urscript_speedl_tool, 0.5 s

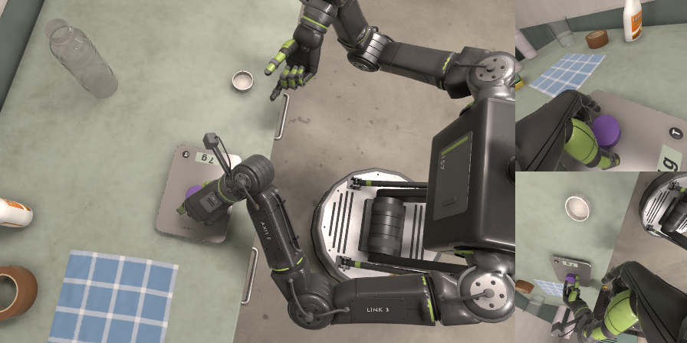R 31 759 388, -61 -2 -79, 14 98 -14, 53, tips 15 0 125, 15 93 126, 6 43 74, -10 40 66, -21 39 59. L -142 897 166, -23 94 24, 75 2 66, 53, tips 15 0 124, 15 -93 125, 6 -43 72, -10 -39 62, -22 -39 57. Camera 935, 0 97 25, 100 0 0

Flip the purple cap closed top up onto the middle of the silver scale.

speedl(in_tool([0.000, 0.000, 0.000, 0.00, 0.00, 0.00]), a=5) # right
rq_move(113) # right
set_thumb([0.000, 0.000, 0.000]) # right
set_index([0.000, 0.000, 0.000]) # right
set_middle([0.000, 0.000, 0.000]) # right
set_ring([0.000, 0.000, 0.000]) # right
set_little([0.000, 0.000, 0.000]) # right
speedl(in_tool([-0.017, 0.011, -0.114, 0.00, 0.00, 0.00]), a=5) # left
rq_move(114) # left
set_thumb([0.000, 0.000, 0.000]) # left
set_index([0.000, 0.000, 0.000]) # left
set_middle([0.000, 0.000, 0.000]) # left
set_ring([-0.002, -0.002, 0.003]) # left
set_little([0.000, 0.002, 0.002]) # left
